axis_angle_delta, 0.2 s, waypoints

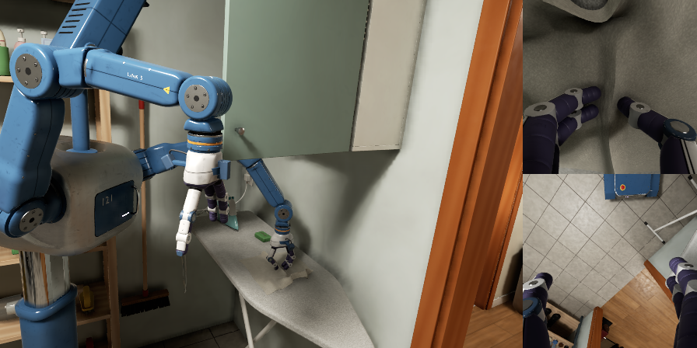R 545 -225 1331, 0 0 -100, 0 100 0, 126, tips 0 -75 146, 12 74 147, -12 74 147. L 558 465 895, 2 1 -100, -77 -63 -3, 19, tips 0 17 144, 12 -18 145, -12 -20 145. Camera 800 -769 1601, -26 93 -26, 96 29 7

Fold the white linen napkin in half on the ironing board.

right position: 0.2 0.1 0.0
left position: -0.1 0.0 -0.4; rotation: -0.56 0.81 0.14 0.5; gripper: 3.4; thumb: 0.0 1.0 0.2; index: 0.0 -0.8 0.1; middle: 0.0 -0.6 0.1
